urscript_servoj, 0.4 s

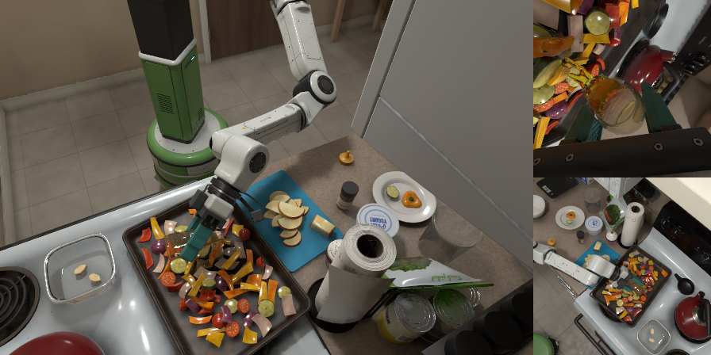R joints 49 62 72 79 138 40 -148, 384 -788 1039, -27 -84 -48, 48 -54 69, 49. Torso joints 455. Camera 601 -1046 1682, -15 60 -79, 95 30 5
servoj([0.8477, 1.0796, 1.2581, 1.3721, 2.4142, 0.6997, -2.5749])
rq_move(123)
set_torso([0.455])

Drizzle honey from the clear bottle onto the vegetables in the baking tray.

servoj([0.8221, 1.0737, 1.2568, 1.3890, 2.3992, 0.6959, -2.5570])
rq_move(150)
